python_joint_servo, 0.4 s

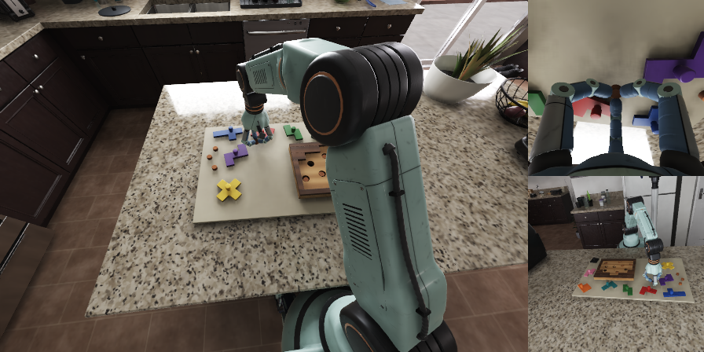R joints -18 32 78 -4 61 -49, 536 176 37, 1 0 -100, 36 93 0, 13, tips 0 -15 132, 13 7 132, -13 7 132. Torso joints 234. Base. Camera 44 202 554, 54 -6 -84, -11 -99 0
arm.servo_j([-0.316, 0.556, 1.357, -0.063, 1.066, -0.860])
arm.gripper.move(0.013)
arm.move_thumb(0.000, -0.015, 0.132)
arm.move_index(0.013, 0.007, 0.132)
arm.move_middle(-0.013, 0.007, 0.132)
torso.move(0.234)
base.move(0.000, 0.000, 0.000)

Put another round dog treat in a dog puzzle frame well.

arm.servo_j([-0.218, 0.393, 1.503, -0.047, 1.067, -0.944])
arm.gripper.move(0.000)
arm.move_thumb(0.000, -0.011, 0.130)
arm.move_index(0.007, 0.004, 0.129)
arm.move_middle(-0.009, 0.005, 0.130)
